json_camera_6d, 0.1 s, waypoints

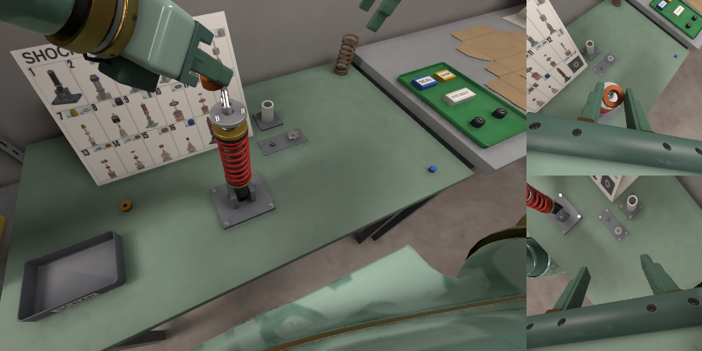R 196 -297 414, -34 50 80, 9 -83 55, 74. L -65 -130 280, 41 -8 91, 81 49 -32, 30. Camera 544, 0 -55 -84
{"right": {"position": [0.196, -0.297, 0.414], "rotation": [-0.937, -0.257, -0.237, 0.087, -0.828, 0.554], "gripper": 0.074}, "left": {"position": [-0.065, -0.130, 0.280], "rotation": [0.417, -0.869, -0.265, 0.812, 0.488, -0.320], "gripper": 0.030}}

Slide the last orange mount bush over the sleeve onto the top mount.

{"right": {"position": [0.196, -0.297, 0.414], "rotation": [-0.937, -0.257, -0.237, 0.087, -0.828, 0.554], "gripper": 0.074}, "left": {"position": [-0.057, -0.137, 0.292], "rotation": [0.415, -0.869, -0.269, 0.814, 0.487, -0.317], "gripper": 0.027}}
